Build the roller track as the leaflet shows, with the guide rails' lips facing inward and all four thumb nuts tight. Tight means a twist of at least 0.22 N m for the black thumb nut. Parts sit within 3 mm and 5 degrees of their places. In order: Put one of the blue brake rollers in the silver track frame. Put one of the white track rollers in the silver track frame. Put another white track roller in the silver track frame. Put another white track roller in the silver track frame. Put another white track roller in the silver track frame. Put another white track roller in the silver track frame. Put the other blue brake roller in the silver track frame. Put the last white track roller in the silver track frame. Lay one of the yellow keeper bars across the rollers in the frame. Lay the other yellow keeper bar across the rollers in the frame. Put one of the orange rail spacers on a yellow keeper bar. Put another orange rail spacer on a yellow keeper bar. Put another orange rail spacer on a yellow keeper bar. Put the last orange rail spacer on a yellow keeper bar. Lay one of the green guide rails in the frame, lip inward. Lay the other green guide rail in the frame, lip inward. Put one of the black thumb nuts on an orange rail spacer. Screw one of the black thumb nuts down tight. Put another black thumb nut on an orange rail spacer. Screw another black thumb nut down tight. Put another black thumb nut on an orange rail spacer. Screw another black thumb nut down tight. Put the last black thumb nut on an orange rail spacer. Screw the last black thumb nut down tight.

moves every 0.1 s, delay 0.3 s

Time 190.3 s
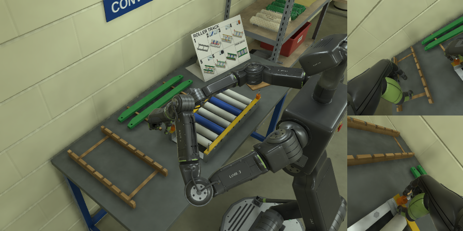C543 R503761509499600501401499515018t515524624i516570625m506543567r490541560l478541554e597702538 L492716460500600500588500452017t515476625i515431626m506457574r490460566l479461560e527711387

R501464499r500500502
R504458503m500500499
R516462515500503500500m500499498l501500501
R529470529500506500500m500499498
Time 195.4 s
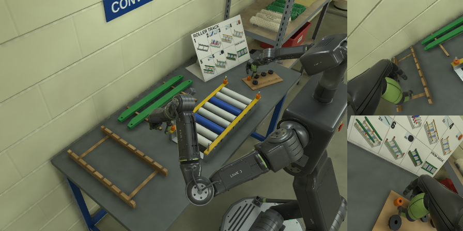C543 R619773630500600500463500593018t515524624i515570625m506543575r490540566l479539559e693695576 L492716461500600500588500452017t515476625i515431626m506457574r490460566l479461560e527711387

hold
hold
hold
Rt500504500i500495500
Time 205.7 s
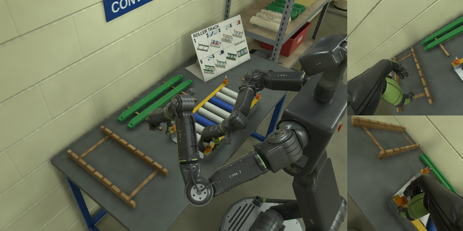C543 R544761476500600499405501531019t515523625i515571626m506543576r490541562l478539557e600711538 L492716461501600500588500452043t516482624i523423625m506423625r490459565l479460559e527711389

R514456523500504500500m500499498e502452520 L492531548500504500500
R522457535500508500500r500499501e512456529 L492531549500504500500
R527460542500509500500m500499498e521466532 L492530548501504501500
R529462545500510500500m500499498e527464533 L492532547501504501500e503507518
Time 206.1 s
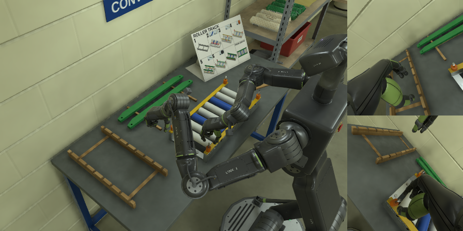C543 R547743480500600500406500534019t515523625i515570625m506544579r490541565l479539559e599697544 L487729480501600500585499447052t515487624i523419625m506419625r490460566l479461560e525717403

R530463546500510499500m500499498e533456533 L492532546501503501500e505510537
R531464545500509499500m500500498e539461531 L491532545500503501500
R530463546500509500500m500500498 L492532546500504501500
R530466546500510499500 L491531545501504501500
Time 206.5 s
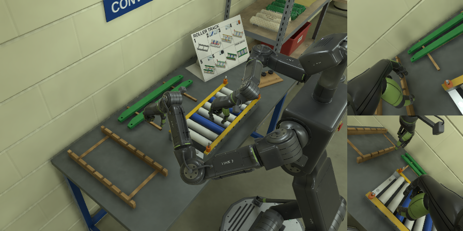C543 R558727499500600500412500547018t515523625i515570625m506543577r490540566l479539560e610681558 L482743500501600500582499442052t515487624i523419625m506419625r490460566l479461560e526721418

R530465547500510499500m500500499e550473522 L492533544501504501500
R530465547500510499500e554475520 L492534540501503501500
R530466546500510500500e553485516 L495530529501502501500
R530467546501510499500 L497525517
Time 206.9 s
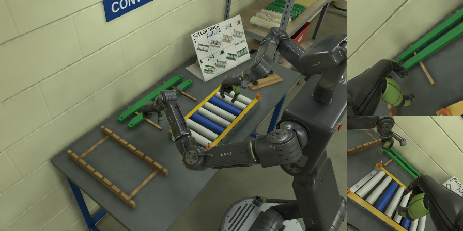C543 R569713517500600500418500557018t515523625i515570625m506543575r490540566l479539560e630669570 L478756517501600500578499438052t515487624i523419625m506419625r490460566l479461560e530722437

R529468546501510499500 L499514507
R527473543500510500500e547496506
R520488531500507500500e536496502 L500500498
R512501518e522501501
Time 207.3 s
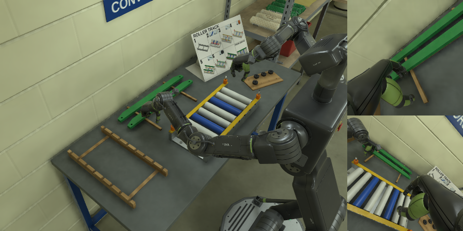C543 R582697540500600500429500570018t515523625i515570625m506543575r490540566l479539560e652664576 L476769529501600500576499435052t515487624i523419625m506419625r490460566l479461560e534722447

R505504507
hold
hold
R500499498
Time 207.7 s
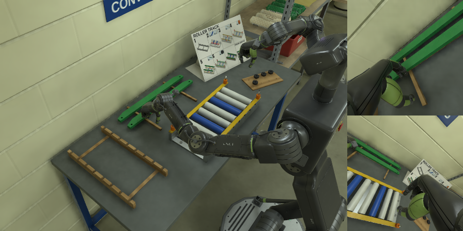C543 R588696550500600499433500575018t515523625i515570625m506543575r490540566l479539560e664664577 L476769529500600500577500436052t515487624i523419625m506419625r490460566l479461560e534722447

hold
hold
R500499498
hold
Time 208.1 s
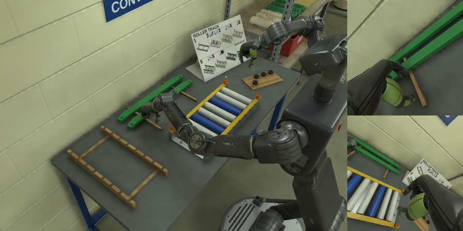C543 R588696550500600500433500575018t515523625i515570625m506543575r490540566l479539560e664664577 L476769529500600500577500436052t515487624i523419625m506419625r490460566l479461560e534722447

R500499498
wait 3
B504493500
B509481500
B515467500
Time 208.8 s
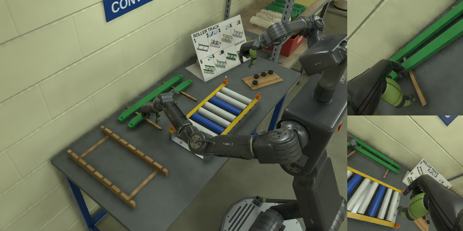C543 R588696550500600500433500575018t515523625i515570625m506543575r490540566l479539560e664664577 L476769529500600500577500436052t515487624i523419625m506419625r490460566l479461560e534722447

B520457500
B523450499
B524448499
B524449500
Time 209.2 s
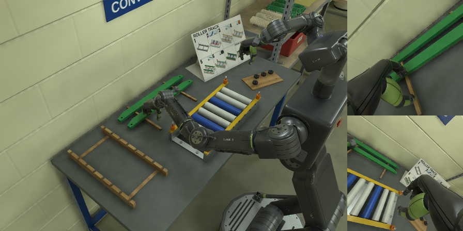C543 R591695562500600500433500575018t515523625i515570625m506543575r490540566l479539560e667665591 L479769541501600501577500436052t515487624i523419625m506419625r490460566l479461560e537722461

B521456500
B516465500
B510478500
B504491500
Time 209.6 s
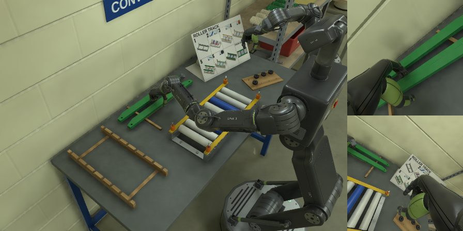C543 R597696587500600499433500575018t515523625i515570625m506543575r490540566l479539560e672664614 L485769567500600500577500436052t515487624i523419625m506419625r490460566l479461560e542722483

hold
hold
hold
hold
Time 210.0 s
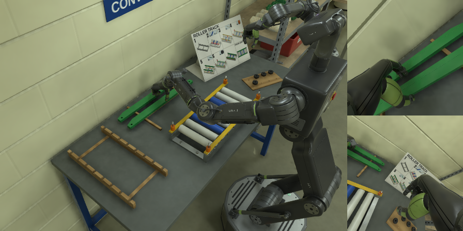C543 R598695592500600500433500575018t515523625i515570625m506543575r490540566l479539560e673663620 L486769571501600501577500436052t515487624i523419625m506419625r490460566l479461560e544722489

hold
hold
hold
hold
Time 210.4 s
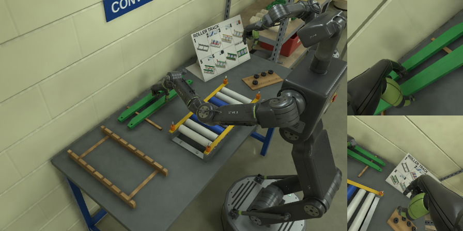C543 R598696592500600500433500575018t515523625i515570625m506543575r490540566l479539560e674664620 L486769572501600500576500436052t515487624i523419625m506419625r490460566l479461560e544722490

hold
L500507499
L500516500
L501518500
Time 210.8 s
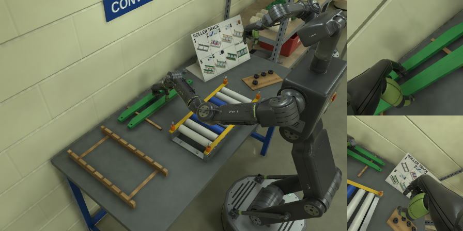C543 R598696592500600500433500575018t515523625i515570625m506543575r490540566l479539560e674664620 L486769572500600501577500436052t515487624i523419625m506419625r490460566l479461560e544722490

L501515500
L501509499
hold
hold
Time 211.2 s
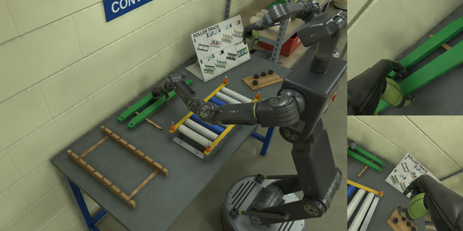C543 R598696593500600500433500575018t515523625i515570625m506543575r490540566l479539560e674664620 L486777572501600500577500436052t515487624i523419625m506419625r490460566l479461560e546723492

L501498498
hold
hold
Lt500494500i500505500m500505500
hold
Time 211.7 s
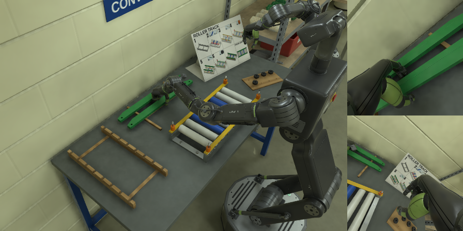C543 R598696592500600500433500575018t515523625i515570625m506543575r490540566l479539560e674664620 L486777572500600500577500436052t515487624i523419625m506419625r490460566l479461560e546724491

Lt500494500i500505500m500505500
Lt500496500i500505500m500505500
Lt500496500i500505500m500505500
Lt500496500i500502500m500500501
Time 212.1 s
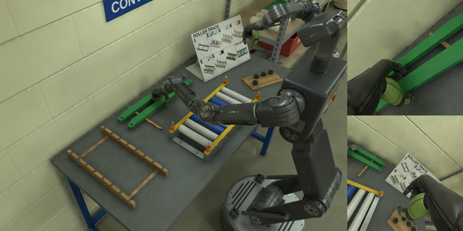C543 R598696592500600500433500575018t515523625i515570625m506543575r490540566l479539560e674664620 L486777572501600500577500436042t515481624i523424625m506424625r490460566l479461560e546724491

Lt500495499i500502499m500502499r500500499
Lt501483496i499508498m500508497r500500497l500500498
Lt502472492i499515497m499514495
Lt503469490i499516496m499515495r500500497l501500497
L501497499t503469490i498517496m499516495r500500497
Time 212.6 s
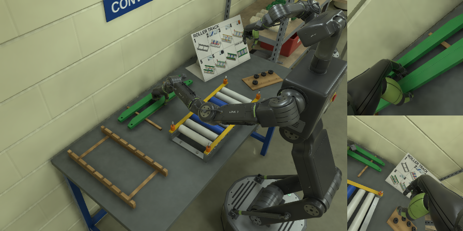C543 R598696592500600500433500575018t515523625i515570625m506543575r490540566l479539560e674664620 L486777572501600500577500436036t515478624i523427625m507427625r490460565l479461559e546724491

L501488499t503468489i498517496r500500497l501499498
L500476499r500500497l500500498
L500463500r500500497l500500498
L501456499
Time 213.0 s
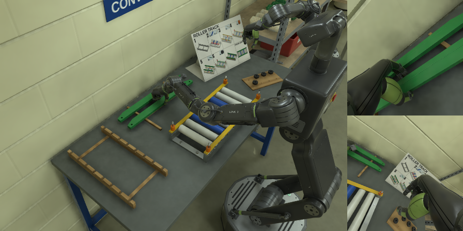C543 R598696593500600500433500575018t515523625i515570625m506543575r490540566l479539560e674664620 L486774572501600500577500436034t515477624i523428625m506428625r490460561l479460556e545724491

L503449498r500499497l500499498
L505448495500501500500
L510454490500507500500
L517466484500514500500r499499499l500499498
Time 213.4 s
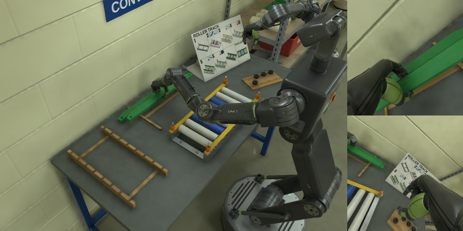C543 R598696592500600500433500575018t515523625i515570625m506543575r490540566l479539560e674664620 L486759572500600501577500436034t515477624i523428625m506428625r491460558l479460553e542719489

L523477478500522500500e489501470
L528485473500529500500
L531492470499532499500r500498499
L532495471500531499500
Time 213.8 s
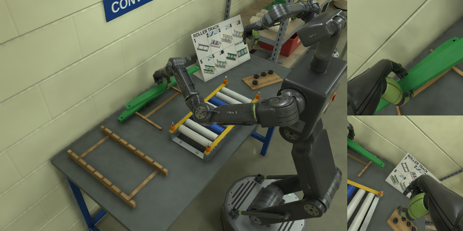C543 R598696592500600500433500575018t515523625i515570625m506543575r490540566l479539560e674664620 L494743565499600501559501419034t516477624i523428625m506428625r490459556l478458551e538718480

L528497475500531499500
L524498479500531499500
L521499482500531499500
L520499482500532499500
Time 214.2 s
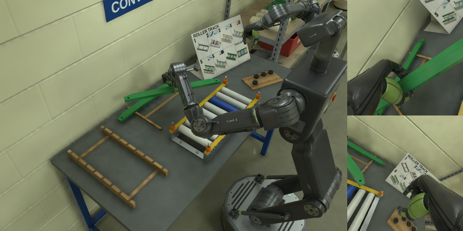C543 R598696592500600500433500575018t515523625i515570625m506543575r490540566l479539560e674664620 L507741554500600500516500401034t516477624i523428625m506428625r490457556l478458551e536720466

L520498483500533499500
L521498484500533500500
L521498486500533500500
L521499488500533499500
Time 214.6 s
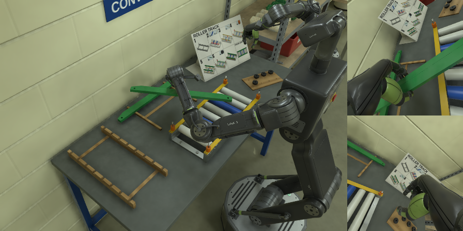C543 R598696592500600500433500575018t515523625i515570625m506543575r490540566l479539560e674664620 L516741547500600500469500405034t516477624i523428625m506428625r490457556l478458551e536720462

L520499492500533499500
L519499496500533499500
L519498498500533500500
L519498499499532500500e497484519
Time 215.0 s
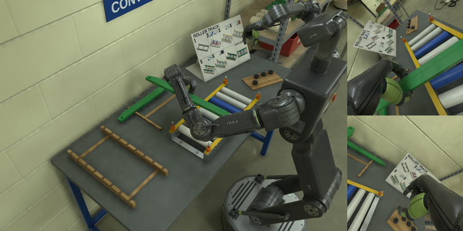C543 R598696592500600500433500575018t515523625i515570625m506543575r490540566l479539560e674664620 L524741542500600500428500431034t516477624i523428625m506428625r490457556l478458551e535719465

L520498500499532500500t502469489e494476517
L520498501500532500500e495475517
L520498501500532499500e497475519
R501499499 L520498501500531499500e498474520
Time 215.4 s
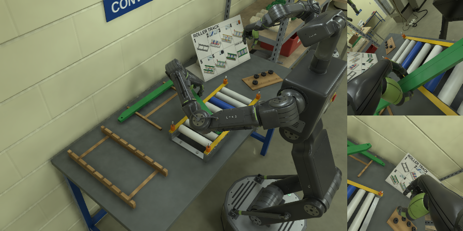C543 R598696592500600500433500575018t515523625i515570625m506543575r490540566l479539560e674664620 L532741543500600500404500473034t515477624i523428625m506428625r490457556l478458551e534713473

L523499502500532500500e501477521
L526499501500532500500e502476521
L528499501500532500500e504477522
L527500501500531500500e505476521
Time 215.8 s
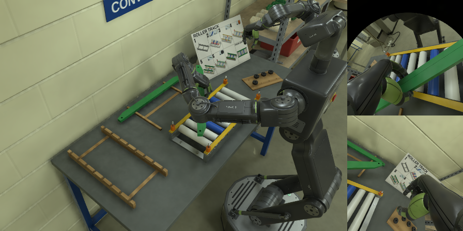C543 R598696592500600500433500575018t515523625i515570625m506543575r490540566l479539560e674664620 L540742544500600500401500515034t515477624i523428625m506428625r490457556l478458551e533703480

L523507501500524500500e506485520
L517515500500517500500e506494516
L509525500500509500500e505497511
L502533499e503503506
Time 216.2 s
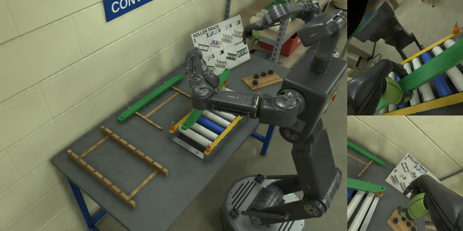C543 R599696593500600500433500575018t515523625i515570625m506543575r490540566l479539560e674664620 L552744545500600500419500558034t515477624i523428625m506428625r490457556l478458551e535694489

L499531499e503511504
L500524498e503515503
L501516498e502509501
L501512498e502507502
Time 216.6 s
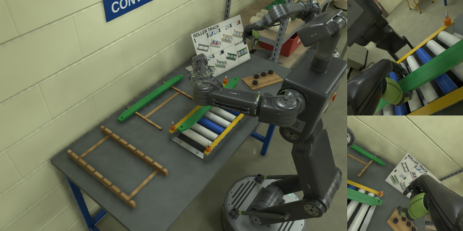C543 R598696593500600500433500575018t515523625i515570625m506543575r490540566l479539560e674665620 L553757545499600499422500562034t515477624i523428625m506428625r490457556l478458551e536696492

L501504499e502504503
L501500499e501501502
Le500499500
hold
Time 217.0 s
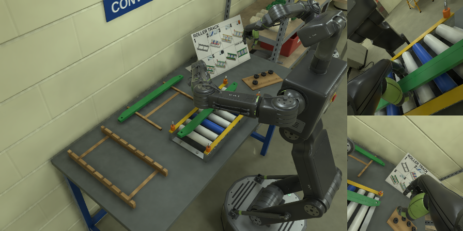C543 R598696592500600500433500575018t515523625i515570625m506543575r490540566l479539560e674664620 L553762545500600499422500562034t515477624i523428625m506428625r490457556l478458551e537699492

hold
Rt500495500i500505500 L500499499t502476493i499513497m500512496
Rt500490500i500511500 Lt501492498i500505499m500504499
Lt500501500i500499500m500499500
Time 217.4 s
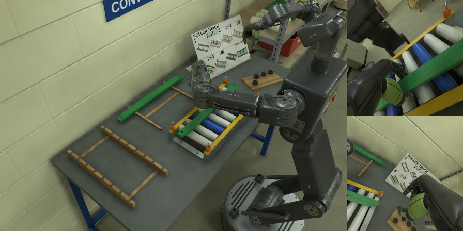C543 R598696592500600500433500575018t515523625i515570625m506543575r490540566l479539560e674664620 L553762545499600499422500562034t515477624i523428625m506428625r490457556l478458551e537698492

Ri500505500 Lt500503500i500497500m500497500
Lt500504500i500495500m500495500
Lt500510500i500491500m500491500r500502504l500501504
Lt500507500i500494500m500495500l500501503
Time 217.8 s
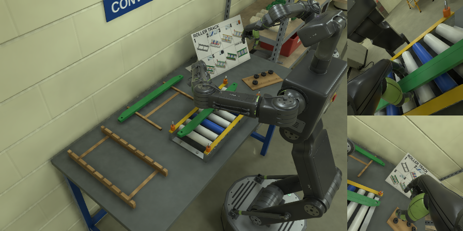C543 R598696592500600500433500575033t515514625i515580626m506543575r490540566l479539560e674664620 L553762545500600499422500562040t515480624i524426625m506426625r490457556l478458551e537699492

Lt500504500i500498500r500502507l501502506
R500501498 L501497498r500500504l500501503
R496513495500499500500 L500487498t500499500r500500504l500500503
R490526492500498500500 L499476498500499500500l500500502
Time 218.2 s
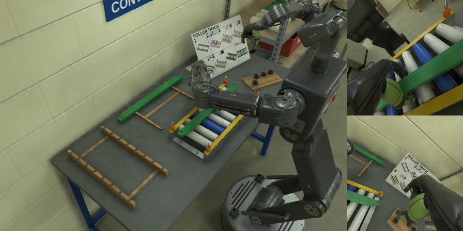C543 R598696592500600500433500575033t515513625i515580626m506543575r490540566l479539560e674664620 L553762545499600499422500562053t515488624i524419626m506419625r490459562l479460556e537698492

R486539489500496500500 L496476494500493500500r500500502
R484547487500495500500 L493482490500486500500
R483552485500495500500 L491488487500475500500r500501501l501500501e488494470
R482551484500496500500 L490493487501465500500r500501501e487498462
